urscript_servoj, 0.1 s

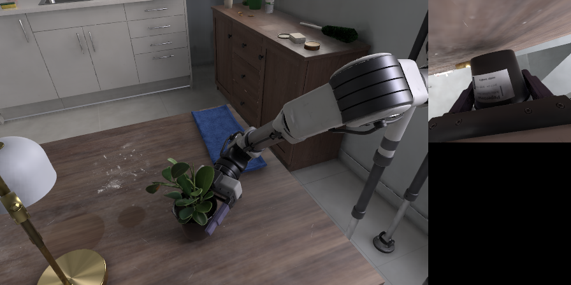R joints -18 108 133 109 144 96 -140, 834 -42 814, 79 55 -27, -57 82 1, 83. Torso joints 559. Camera 914 356 1321, -26 -76 -60, -94 35 -3
servoj([-0.3102, 1.8857, 2.3212, 1.8955, 2.5120, 1.6684, -2.4423])
rq_move(63)
set_torso([0.559])

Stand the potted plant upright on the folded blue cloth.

servoj([-0.3222, 1.9277, 2.2894, 1.9343, 2.4864, 1.6820, -2.4362])
rq_move(74)
